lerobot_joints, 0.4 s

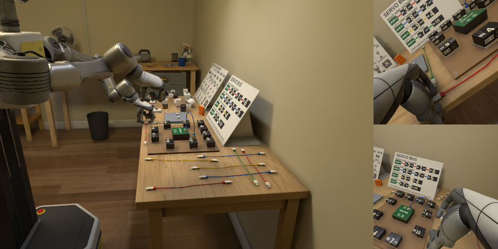R joints 63 72 -63 133 51 -58 94, 599 -154 1010, 0 42 -91, 100 -1 0, 15, tips 16 28 122, 18 73 123, 7 47 80, -11 43 71. L joints 39 67 -75 125 16 -63 86, 551 269 765, 0 0 -100, -100 1 0, 11, tips 17 -32 122, 18 -70 124, 7 -47 80, -11 -43 71. Torso joints 679. Base. Camera 599 -1168 1285, 12 93 -35, 99 -12 1
{"right_j1.pos": 62.8, "right_j2.pos": 72.2, "right_j3.pos": -63.1, "right_j4.pos": 132.9, "right_j5.pos": 51.0, "right_j6.pos": -57.9, "right_j7.pos": 93.8, "right_grip.pos": 15, "right_thumb_x.pos": 16.0, "right_thumb_y.pos": 28.3, "right_thumb_z.pos": 122.3, "right_index_x.pos": 17.6, "right_index_y.pos": 73.3, "right_index_z.pos": 123.3, "right_middle_x.pos": 7.0, "right_middle_y.pos": 46.7, "right_middle_z.pos": 79.9, "right_ring_x.pos": -10.5, "right_ring_y.pos": 43.3, "right_ring_z.pos": 71.1, "left_j1.pos": 38.7, "left_j2.pos": 67.2, "left_j3.pos": -74.8, "left_j4.pos": 124.6, "left_j5.pos": 15.5, "left_j6.pos": -62.8, "left_j7.pos": 86.1, "left_grip.pos": 10, "left_thumb_x.pos": 16.6, "left_thumb_y.pos": -31.5, "left_thumb_z.pos": 121.9, "left_index_x.pos": 17.9, "left_index_y.pos": -69.9, "left_index_z.pos": 123.5, "left_middle_x.pos": 6.9, "left_middle_y.pos": -46.8, "left_middle_z.pos": 80.4, "left_ring_x.pos": -10.7, "left_ring_y.pos": -43.3, "left_ring_z.pos": 71.0, "t1.pos": 679.4, "forward.pos": 0.0, "left.pos": 0.0, "turn_left.pos": 0.0}

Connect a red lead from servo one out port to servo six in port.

{"right_j1.pos": 62.8, "right_j2.pos": 72.2, "right_j3.pos": -63.1, "right_j4.pos": 132.9, "right_j5.pos": 51.0, "right_j6.pos": -57.9, "right_j7.pos": 93.8, "right_grip.pos": 15, "right_thumb_x.pos": 16.2, "right_thumb_y.pos": 28.5, "right_thumb_z.pos": 122.3, "right_index_x.pos": 17.6, "right_index_y.pos": 73.4, "right_index_z.pos": 123.3, "right_middle_x.pos": 7.0, "right_middle_y.pos": 46.8, "right_middle_z.pos": 80.0, "right_ring_x.pos": -10.5, "right_ring_y.pos": 43.1, "right_ring_z.pos": 70.9, "left_j1.pos": 38.6, "left_j2.pos": 67.1, "left_j3.pos": -74.8, "left_j4.pos": 124.6, "left_j5.pos": 15.4, "left_j6.pos": -62.8, "left_j7.pos": 86.1, "left_grip.pos": 2, "left_thumb_x.pos": 16.9, "left_thumb_y.pos": -36.0, "left_thumb_z.pos": 120.8, "left_index_x.pos": 18.7, "left_index_y.pos": -65.2, "left_index_z.pos": 122.6, "left_middle_x.pos": 6.9, "left_middle_y.pos": -47.7, "left_middle_z.pos": 79.5, "left_ring_x.pos": -11.0, "left_ring_y.pos": -43.4, "left_ring_z.pos": 70.4, "t1.pos": 679.4, "forward.pos": -0.1, "left.pos": -0.1, "turn_left.pos": 0.0}
